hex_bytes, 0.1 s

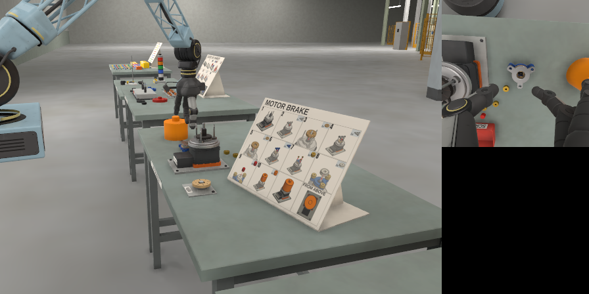R -125 340 1538, 1 100 0, -30 0 95, 67, tips 0 -46 176, 30 125 157, 0 44 178, -30 124 158. Base. Camera 472, 0 28 96, 100 0 0

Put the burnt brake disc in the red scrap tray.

7DD6F27258008008008D8800800800800800800800800800800800800800800800
